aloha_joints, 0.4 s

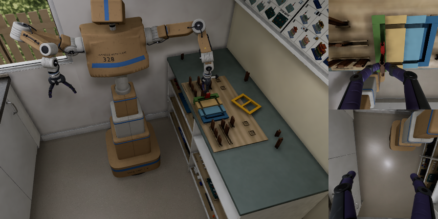R joints -13 127 25 136 -67 30 65, 255 -381 339, 0 0 -100, 0 100 0, 126, tips 0 -74 146, 0 74 147. L joints -44 114 0 94 -45 14 -71, 272 578 140, -2 0 -100, 100 -1 -2, 5, tips 0 10 146, 0 -12 146. Torso joints 660. Base. Camera 1522 -66 1390, -67 18 -72, 26 96 -1
[-0.761, 1.981, 0.006, 1.639, -0.778, 0.249, -1.244, 0.04, 0.000, 0.010, 0.146, 0.000, -0.012, 0.146, -0.222, 2.213, 0.440, 2.380, -1.177, 0.522, 1.134, 1.00, 0.000, -0.074, 0.146, 0.000, 0.074, 0.147, 0.660, 0.000, 0.000, 0.000]

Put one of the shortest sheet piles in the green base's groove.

[-0.823, 1.981, 0.031, 1.621, -0.743, 0.242, -1.241, 0.00, 0.000, -0.009, 0.135, 0.000, 0.019, 0.127, -0.222, 2.213, 0.440, 2.380, -1.177, 0.522, 1.134, 1.00, 0.000, -0.074, 0.146, 0.000, 0.074, 0.147, 0.660, 0.000, 0.000, 0.000]
